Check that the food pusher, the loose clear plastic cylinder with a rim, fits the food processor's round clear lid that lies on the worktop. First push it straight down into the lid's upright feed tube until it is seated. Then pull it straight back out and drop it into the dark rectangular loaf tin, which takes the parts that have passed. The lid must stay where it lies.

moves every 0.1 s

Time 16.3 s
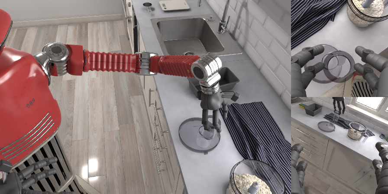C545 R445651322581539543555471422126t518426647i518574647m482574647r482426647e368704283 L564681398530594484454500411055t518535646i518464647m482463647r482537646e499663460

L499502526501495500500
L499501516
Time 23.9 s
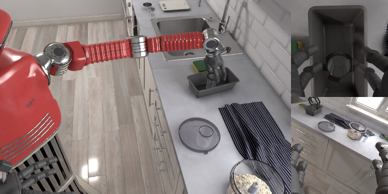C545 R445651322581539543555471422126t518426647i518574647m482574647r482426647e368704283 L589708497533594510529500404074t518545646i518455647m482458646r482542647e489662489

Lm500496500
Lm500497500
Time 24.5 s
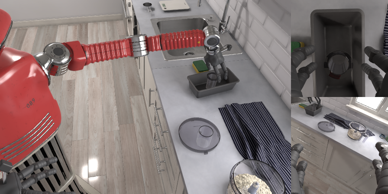C545 R445652322581539543555471422126t518426647i518574647m482574647r482426647e368704283 L589704497533594510529500404091t518554647i518447647m482447646r482553647e489660489

L495464500t500508500i500491500m500491500r500509500
L492457498
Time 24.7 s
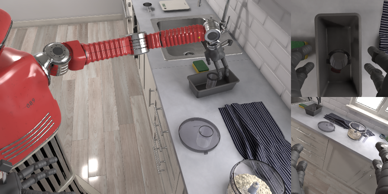C545 R445651322581539543555471422126t518426647i518574647m482574647r482426647e368704283 L588696497533594510529500404102t518559647i518441647m482441647r482559647e489658489

L488454497t500502500
L486456496
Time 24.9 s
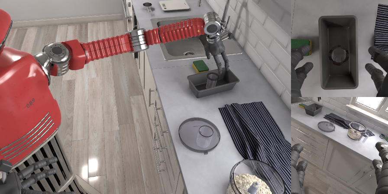C545 R445651322581538543555471422126t518426647i518574647m482574647r482426647e368704283 L586687496533594510529500404104t518560647i518440647m482440646r482560647e488655491

L486462497
L488470497
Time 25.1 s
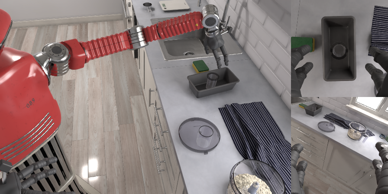C545 R445651322581538543555471422126t518426647i518574647m482574647r482426647e368704283 L583679495533594510529500404105t518560647i518440647m482440646r482560647e487653493

L493480499
L496487499
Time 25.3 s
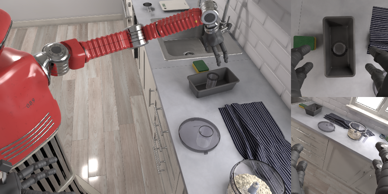C545 R445651322581538543555471422126t518426647i518574647m482574647r482426647e368704283 L582676495533594510529500404105t518560647i518440647m482440646r482560647e487652494

L498493499
hold
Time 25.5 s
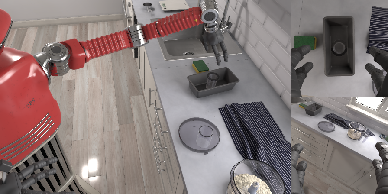C545 R445652322581539543555471422126t518426647i518574647m482574647r482426647e368704283 L582675495533594510529500404105t518560647i518440647m482440646r482560647e487651493

hold
hold
hold
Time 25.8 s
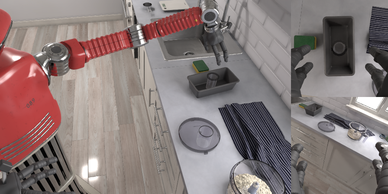C545 R445651322581539543555471422126t518426647i518574647m482574647r482426647e368704283 L582675495533594510529500404105t518560647i518440647m482440646r482560647e487651493

hold
hold
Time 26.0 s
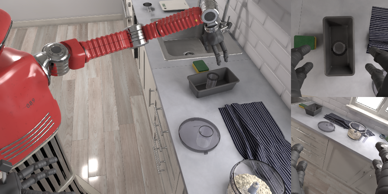C545 R445651322581539543555471422126t518426647i518574647m482574647r482426647e368704283 L582675495533594510529500404105t518560647i518440647m482440646r482560647e487651493

hold
hold
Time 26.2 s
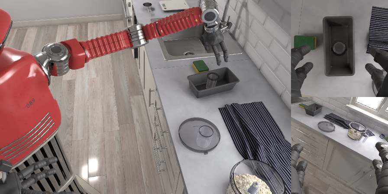C545 R445651322581539543555471422126t518426647i518574647m482574647r482426647e368704283 L582675495533594510529500404105t518560647i518440647m482440646r482560647e487651493

hold
hold
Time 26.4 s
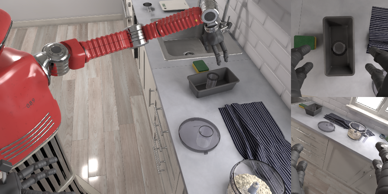C545 R445651322581539543555471422126t518426647i518574647m482574647r482426647e368704283 L582675495533594510529500404105t518560647i518440647m482440646r482560647e487651493

hold
hold
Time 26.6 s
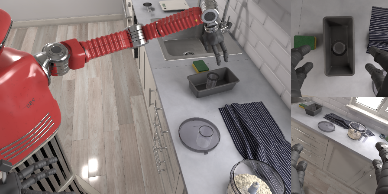C545 R445651322581539543555471422126t518426647i518574647m482574647r482426647e368704283 L582675495533594510529500404105t518560647i518440647m482440646r482560647e487651493

hold
hold
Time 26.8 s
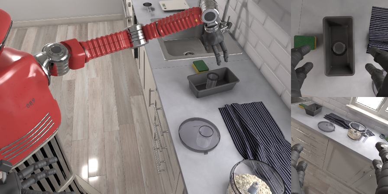C545 R445651322581539543555471422126t518426647i518574647m482574647r482426647e368704283 L582675495533594510529500404105t518560647i518440647m482440646r482560647e487651493

hold
hold
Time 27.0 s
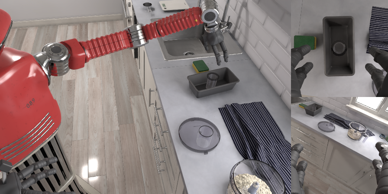C545 R445651322581539543555471422126t518426647i518574647m482574647r482426647e368704283 L582675495533594510529500404105t518560647i518440647m482440646r482560647e487651493

done
